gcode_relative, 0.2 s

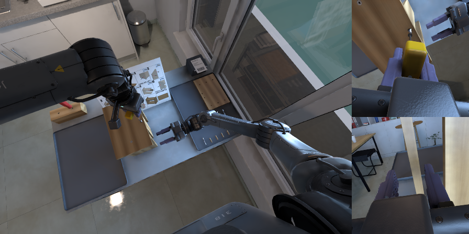R 379 -9 192, 1 100 0, 100 -1 0, 43. L 455 39 446, 0 0 -100, -64 -77 0, 26. Base. Camera 209 -21 964, 30 -13 -94, -40 -92 0

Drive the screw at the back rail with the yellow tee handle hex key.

T1 G91 G1 X5.8 Y31.2 Z-0.2
T2 G91 G1 X0.6 Y0.7 Z-2.0 A0.0 B0.0 C0.0 S0.0
